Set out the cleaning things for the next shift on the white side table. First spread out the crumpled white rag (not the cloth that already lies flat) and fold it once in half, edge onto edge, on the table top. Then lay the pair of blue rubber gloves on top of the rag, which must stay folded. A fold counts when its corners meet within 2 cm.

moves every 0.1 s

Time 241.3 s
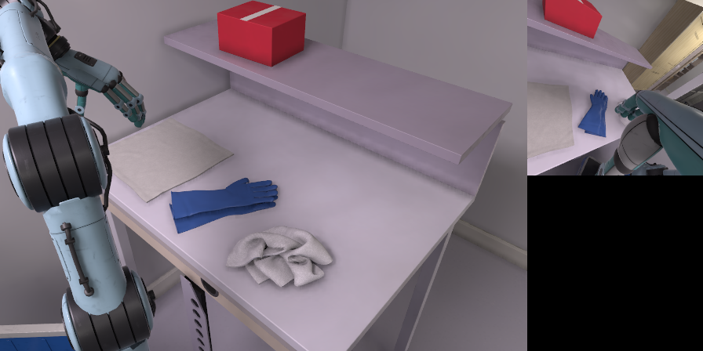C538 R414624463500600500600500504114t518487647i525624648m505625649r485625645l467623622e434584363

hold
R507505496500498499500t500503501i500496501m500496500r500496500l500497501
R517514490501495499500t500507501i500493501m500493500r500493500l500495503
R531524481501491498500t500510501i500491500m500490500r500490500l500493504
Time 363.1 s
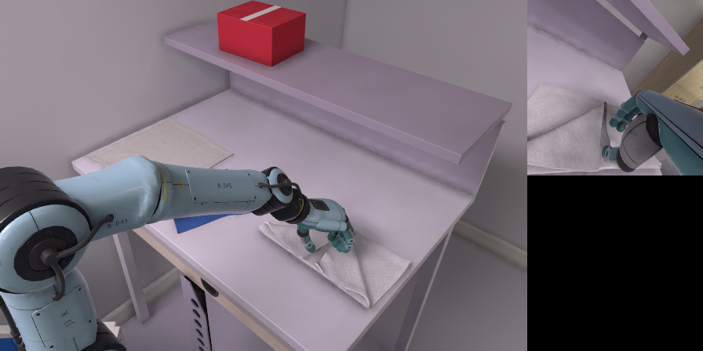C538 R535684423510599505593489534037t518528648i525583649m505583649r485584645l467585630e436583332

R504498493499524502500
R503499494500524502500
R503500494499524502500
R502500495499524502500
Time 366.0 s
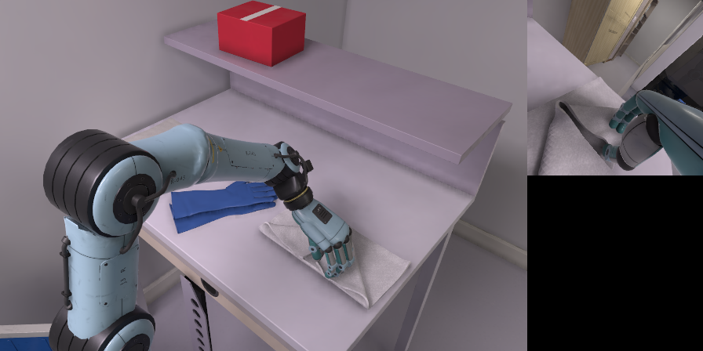C538 R538690416503600498584496445029t518532648i525579649m505579649r485580645l467581630e452583352

R503500498500500499500t500504500i500494500m500495500r500495500l501494500
R504500498499500499500t500504500i500494500m500495500r500495500l500494500
R504500498i500494500m500495500r500495500l500495500
R504500498499500499500t500504500i500494500m500495500r500495500l500495500
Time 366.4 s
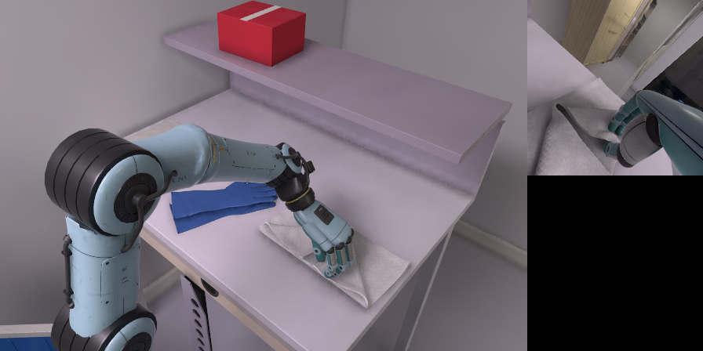C538 R539690415504600497584495445019t518536648i525572650m505573649r485573645l467574630e453583352

R503500498t500504500i500494500m500495500r500495500l500494500
R503500498499500498500t500504500i500493500m500495500r500494500l500494500
R503500498499500498500t500504500i500493499m500495500r500494500l500494500
R503500498499500497500t500504500i500493499m500495500r500494500l500494500
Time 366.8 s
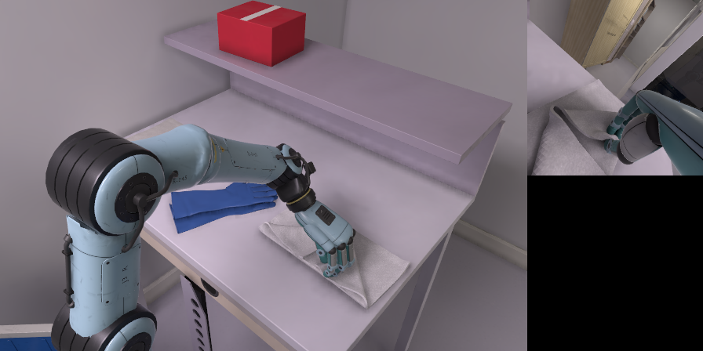C538 R540690414506600496583493445007t518540648i525564650m505567649r485566645l467567630e453583352

R503500498498500497500t499505500i500493499m500495500r500494500l500494500
R502500498498500497500t499505500m500494500r500494500l500494500
R502500499498500496500t500507500i500494499m500494500r500494500
R502500499498500497500t500503499m500494499
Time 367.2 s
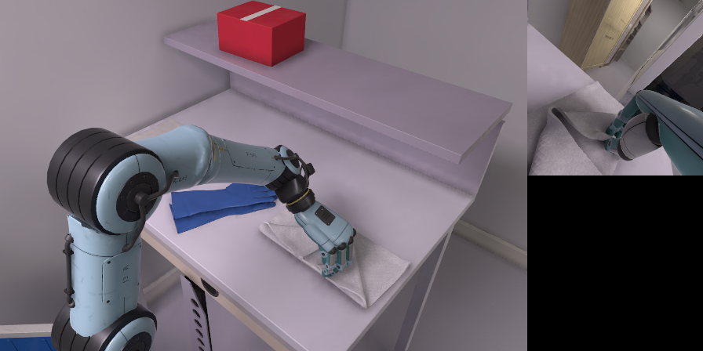C538 R541690414509599494583489446002t518541650i526561650m505561650r485559645l467560630e453583353

Rt501510497i499494498m500498498
Rt501517495i499492497m500496498
R500498500500500500500t502522494i499490496m501496498
R504489500501497501500t502521494
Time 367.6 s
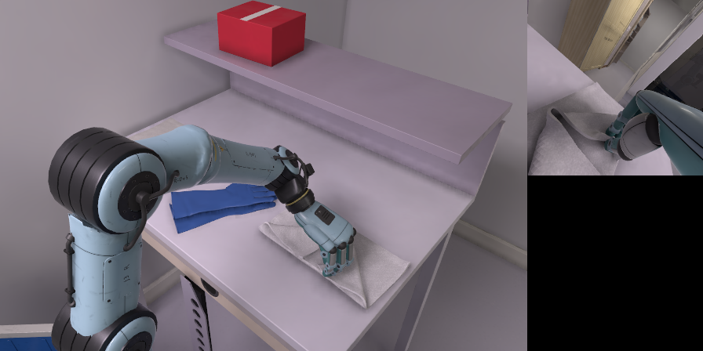C538 R541690414510599493583488446000t518541649i526559649m505559649r485558645l467560630e453584353

R508477501502494503500
R514469502503490505500
R517468503503488505500
R514476502503490504500
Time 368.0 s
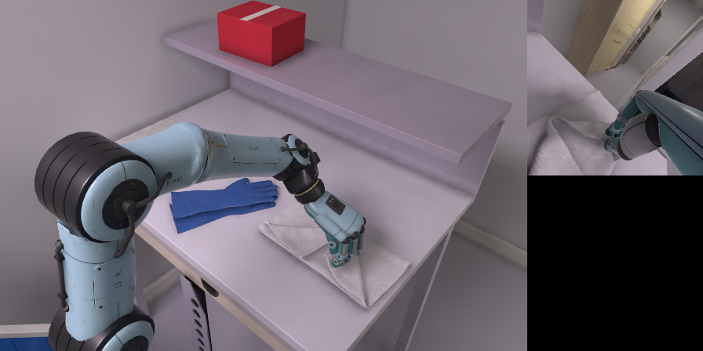C538 R545681414506600496589493454000t518541649i526559649m505559649r485558645l467560630e451583349

hold
hold
hold
hold
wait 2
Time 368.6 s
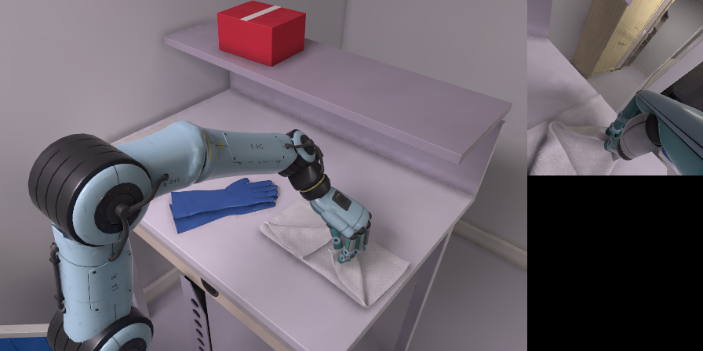C538 R546679415505600498590495457000t518541649i526559649m505559649r485558645l467560630e450582348

R507495500500493500500
R514491500500485500500
R520488500500479500500
R522489500500477501500
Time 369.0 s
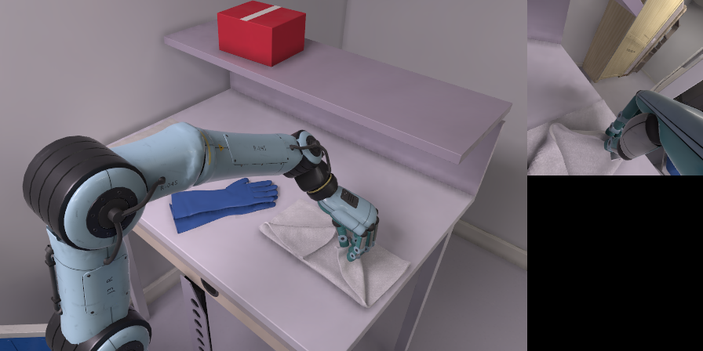C538 R551677415504600498596495471000t518541649i526559649m505558649r485558645l467560630e449582346

R522491500500476501500
R523494500500476501500
R524496500500476500500
R524498500501476500500
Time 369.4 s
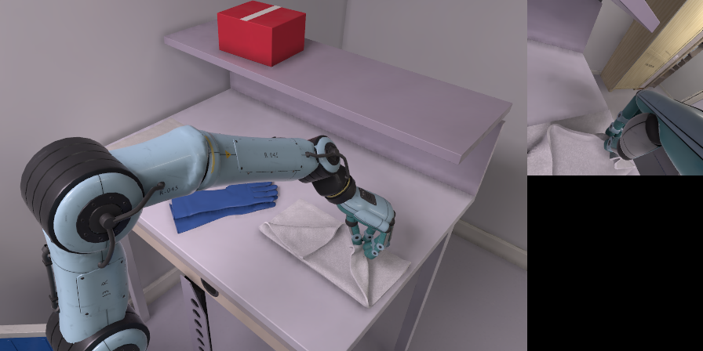C538 R558675415503600499600497497000t519541649i526559649m505558649r485558645l467560630e448582345

R524501500501476500500
R524504499501476500500
R524509499500476500500
R523512499500476500500
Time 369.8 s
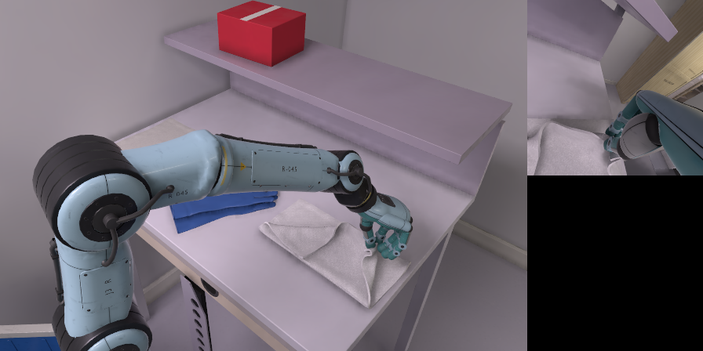C538 R565677415502600500597498523000t519541650i526559649m505558649r485558645l467560630e451582346

R524516500501477500500
R524519500501478500500
R523522499501482499500
R519522499501488499500
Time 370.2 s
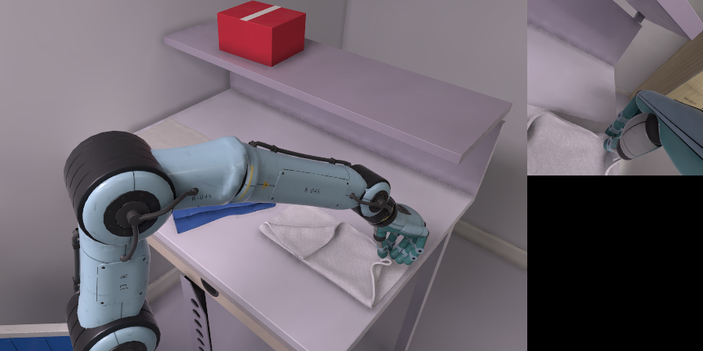C538 R572683415501600500589499545000t519541650i526559649m505557648r485558645l467560630e458583349

R513517499501493499500
hold
hold
R500501500500500500500
